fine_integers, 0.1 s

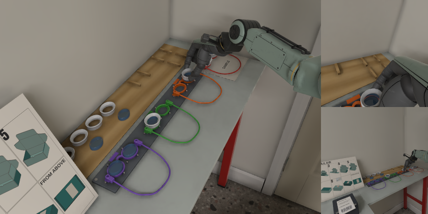R 560 -259 791, 33 26 -91, 63 -77 0, 26, tips 20 25 149, 20 87 150, 8 53 77, -14 51 68. Base. Camera 218 587 1428, 36 -66 -66, -88 -47 0
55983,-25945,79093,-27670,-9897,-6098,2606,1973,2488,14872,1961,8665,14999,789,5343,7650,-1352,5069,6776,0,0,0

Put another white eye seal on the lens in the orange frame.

55995,-25955,78757,-27678,-9894,-6118,1101,1974,3333,14755,2066,7881,14849,789,5294,7677,-1350,5073,6767,-4,0,1
